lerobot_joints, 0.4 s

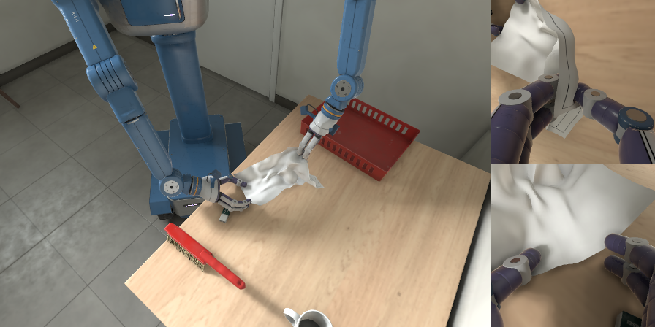R joints 64 -20 35 93 -52 -66, 526 195 17, 6 92 -39, 99 -2 12, 60, tips 0 -40 146, 12 37 147, -12 38 147. L joints 123 57 96 -9 -26 -89, 464 399 116, 17 -40 -90, -63 66 -41, 0, tips 0 7 146, 12 -5 148, -12 -5 146. Torso joints 689. Camera 996 153 799, -60 6 -80, 13 99 -2
{"right_j1.pos": 64.2, "right_j2.pos": -20.0, "right_j3.pos": 34.5, "right_j4.pos": 92.6, "right_j5.pos": -51.5, "right_j6.pos": -65.7, "right_grip.pos": 48, "right_thumb_x.pos": 0.0, "right_thumb_y.pos": -39.7, "right_thumb_z.pos": 145.5, "right_index_x.pos": 11.5, "right_index_y.pos": 37.2, "right_index_z.pos": 146.9, "right_middle_x.pos": -11.5, "right_middle_y.pos": 37.8, "right_middle_z.pos": 146.9, "left_j1.pos": 123.3, "left_j2.pos": 56.8, "left_j3.pos": 96.1, "left_j4.pos": -9.3, "left_j5.pos": -25.5, "left_j6.pos": -88.9, "left_grip.pos": 0, "left_thumb_x.pos": 0.0, "left_thumb_y.pos": 6.9, "left_thumb_z.pos": 146.1, "left_index_x.pos": 11.5, "left_index_y.pos": -5.0, "left_index_z.pos": 148.4, "left_middle_x.pos": -11.5, "left_middle_y.pos": -4.6, "left_middle_z.pos": 146.1, "t1.pos": 688.7}

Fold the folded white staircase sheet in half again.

{"right_j1.pos": 64.7, "right_j2.pos": -20.0, "right_j3.pos": 35.1, "right_j4.pos": 92.1, "right_j5.pos": -51.4, "right_j6.pos": -65.2, "right_grip.pos": 56, "right_thumb_x.pos": 0.0, "right_thumb_y.pos": -45.7, "right_thumb_z.pos": 145.6, "right_index_x.pos": 11.5, "right_index_y.pos": 44.2, "right_index_z.pos": 146.9, "right_middle_x.pos": -11.5, "right_middle_y.pos": 43.6, "right_middle_z.pos": 146.5, "left_j1.pos": 123.1, "left_j2.pos": 56.7, "left_j3.pos": 96.0, "left_j4.pos": -8.6, "left_j5.pos": -25.5, "left_j6.pos": -89.7, "left_grip.pos": 0, "left_thumb_x.pos": 0.0, "left_thumb_y.pos": -5.5, "left_thumb_z.pos": 140.5, "left_index_x.pos": 11.5, "left_index_y.pos": 7.4, "left_index_z.pos": 142.6, "left_middle_x.pos": -11.5, "left_middle_y.pos": 3.0, "left_middle_z.pos": 143.2, "t1.pos": 688.4}
